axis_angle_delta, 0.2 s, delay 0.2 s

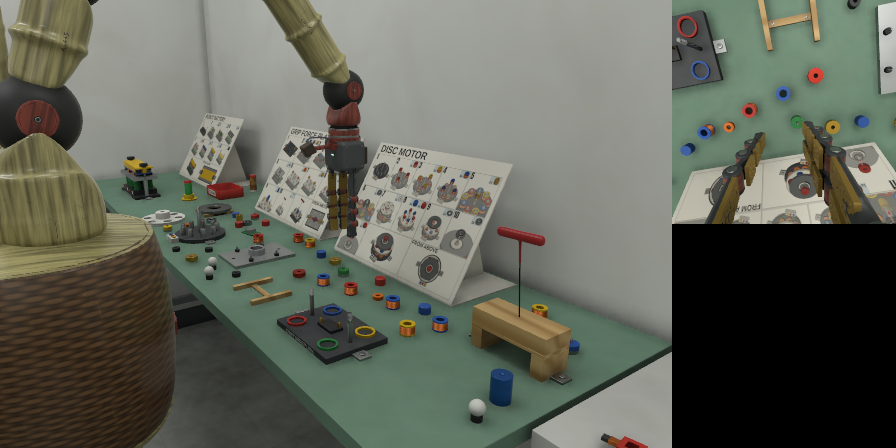R 580 60 130, 0 -1 -100, 0 100 -1, 50. Base. Camera 98 -934 449, 40 87 -28, 91 -42 -1

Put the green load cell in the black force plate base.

position: 1.1 1.9 -6.2; rotation: 0.52 -0.85 0.05 0.7; gripper: 4.0
base: 0.0 0.0 0.0
